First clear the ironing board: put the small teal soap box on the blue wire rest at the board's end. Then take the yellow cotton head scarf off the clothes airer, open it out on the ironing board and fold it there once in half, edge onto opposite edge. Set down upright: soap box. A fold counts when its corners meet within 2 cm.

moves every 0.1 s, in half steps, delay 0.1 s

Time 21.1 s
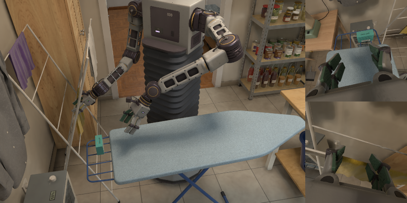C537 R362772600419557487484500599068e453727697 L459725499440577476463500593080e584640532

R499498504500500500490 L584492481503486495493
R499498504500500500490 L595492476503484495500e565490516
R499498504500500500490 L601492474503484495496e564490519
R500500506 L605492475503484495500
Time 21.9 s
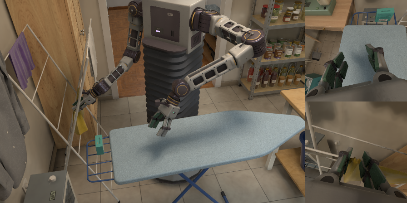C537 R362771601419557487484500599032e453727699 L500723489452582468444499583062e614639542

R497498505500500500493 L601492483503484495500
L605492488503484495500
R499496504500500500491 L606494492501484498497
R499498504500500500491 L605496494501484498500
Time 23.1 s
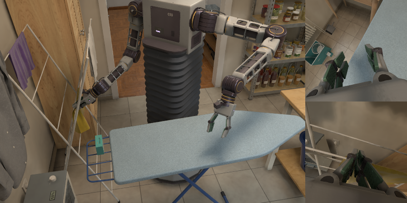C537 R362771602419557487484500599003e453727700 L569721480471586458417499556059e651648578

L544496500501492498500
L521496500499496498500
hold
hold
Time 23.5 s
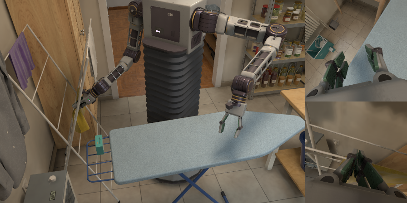C537 R362771602419557487484500599003e453727700 L580721480474587457414500551059e654649584

hold
hold
hold
hold
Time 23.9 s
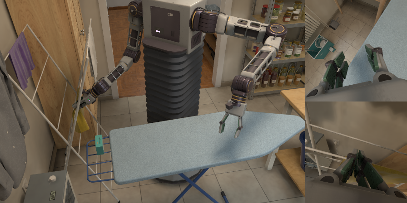C537 R362771602419558487484500599003e453727700 L580722480474587457414500551059e654649584

hold
hold
hold
hold
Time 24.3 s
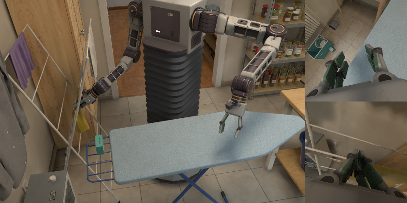C537 R362771602419557487484500599003e453727700 L580722480475587457414500551059e654649584

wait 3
R505494503
R512488505
R523482508
R536478508
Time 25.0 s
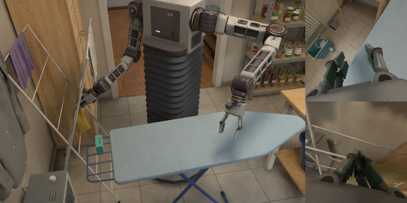C537 R364770603419557487484500599003e454727700 L580722480475587457414500551059e654649584

R552478507500498500500
R564480506500496500500
R575486507500494500500e543502525
R583490507500494500500
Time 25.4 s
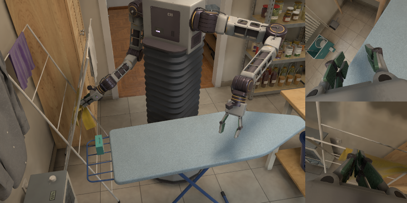C537 R376766604419557485482500598003e459728705 L580722480474587457414500551059e654649584

R585492506500494500500
R586490502498492501500
R581486491495488497500
R574482476491486492500
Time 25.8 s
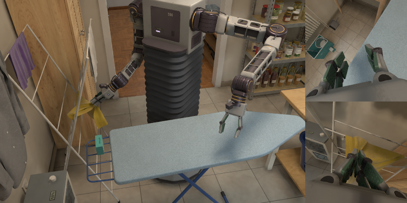C537 R396764604421557480476501597003e468728712 L580722480474587457414500551059e654649584

R570474462486482488500
R570466454481476487500
R570456454481472487500e505496515
R575450457483470486500e501496516
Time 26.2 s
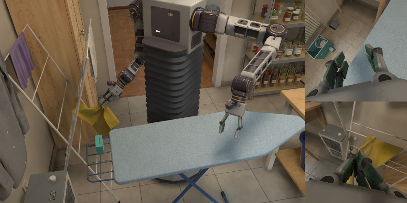C537 R411758594430561461461514591003e471727715 L580722480475587457414500551059e653649583

R572450462484468488500e492496515
R572446462482468489500
R566444464485468490500
R564440462485468490500
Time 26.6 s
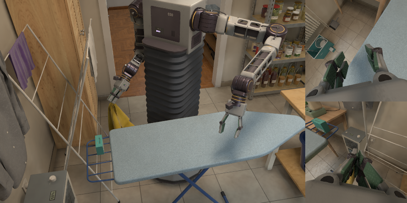C537 R428747585448560440444529578003e471726719 L580722480475587457414500551059e653649583

R556434463484468488500
R547424461486468488500e453502483
R539414461488468489500e445502468
R532406461490466488500e435502457
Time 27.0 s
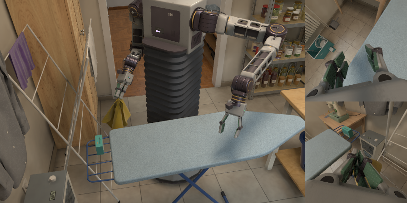C537 R440732576469557424430541559003e462726718 L580722480475587457414500551059e653649583

R530400460494466487500e430500439
R525400459499468488500e431496422
R524402460503468491500e453496403
R524404460506470492500e465494387 L501496504
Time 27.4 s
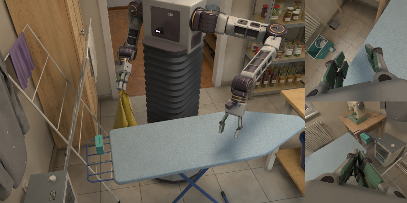C537 R446711567493556418422549540003e448726706 L580721480475587457414500551059e654649584

R524412460511474495500e464486379
R524416460514476498500e464474373
R524422460515480502500e469462374
R524428455514484506500e474454378
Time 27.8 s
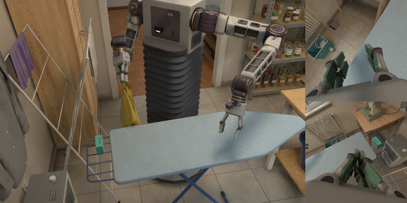C537 R452693557511564424417548529003e440723681 L580721480475587457414500551059e654649584

R524434449513486509500e482446382
R526442434512488511500e491438384
R526454419511492516500e497434392
R527464409506494519500e502432401
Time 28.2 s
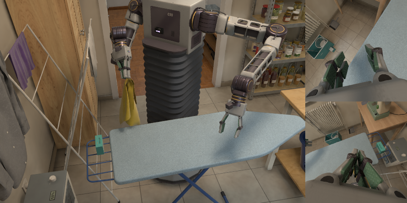C537 R457680543512572432411539525003e436711655 L580721480475587457414500551059e654649584

R525470403500494521500e509434416
R523470403496494522500e511434426
R522464404492494523500e515430431
R519460409489494526500e517432437
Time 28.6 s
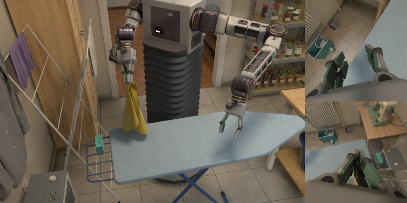C537 R463673520504575434405523521003e437696635 L580722480475587457414500551059e654649584

R519458417487492527500e513432446
R522464433487492525500e505438459
R528476452486490523500e490446474
R539506482488484516500e482478495
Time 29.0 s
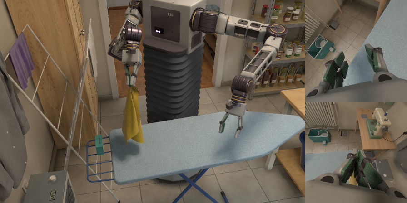C537 R468665503493570429401505514003e439681624 L580721480475587457414500551059e654649584

R552532506490478509500
R563550521492474502500
R564558527494472500500
R567564530495474497500
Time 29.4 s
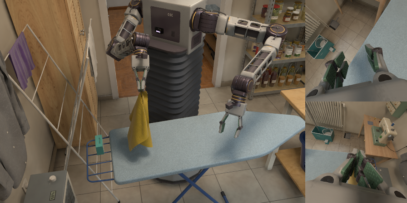C537 R480674503501565424400499498003e437682625 L580721480475587457414500551059e654649584

R567564528495476497500
R567564528496480499500
R567562528496484499500e503524518
R567562528498486499500e500514513
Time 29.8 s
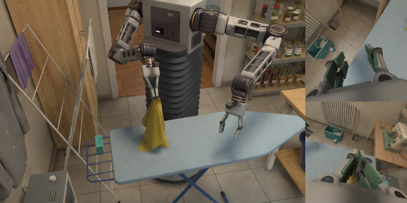C537 R495688509515562423402500481003e437692631 L580721480474587457414500551059e654649584

R565564529498488499500
R565564529496490499500
R567562528495490497500
R569562528497488497500
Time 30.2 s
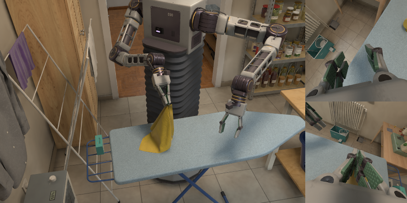C537 R510703514521560423404499473003e439697635 L580721480475587457414500551059e654649584

R564562527498490499500
R562562527498490499500e531526514
R564564527498490499500e536528514
R562562527498492499500
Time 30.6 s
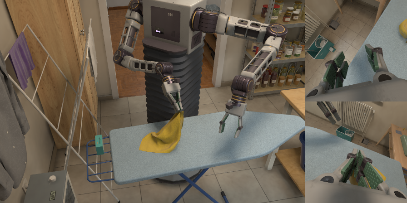C537 R525718519528559424406500465003e444703639 L580721480475587457414500551059e654649584

R562566527498492501500
R559568524498492501500
R555570523499494498500
R553572524499494498500e543520512
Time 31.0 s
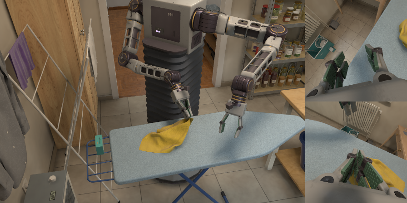C537 R538734524532558425408500460003e451708642 L580721480475587457414500551059e654649584

R548568521500494500500e543518512
R546558520e540512507
R536548516e528502496
R525532513e513494488
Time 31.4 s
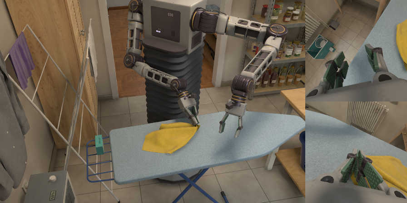C537 R549749528535558426410500457003e460712645 L580722480475587457414500551059e654649584

R513518509e507492488
R506506505e503494491
Re502494493
hold
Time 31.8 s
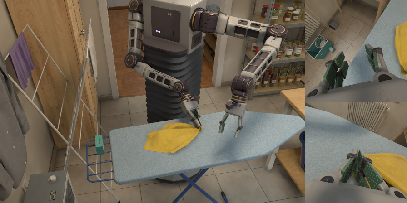C537 R552753529535558426410500457003e461711643 L580722480475587457414500551059e654649584

hold
hold
L497496503
L484498503
L468500503498498501500
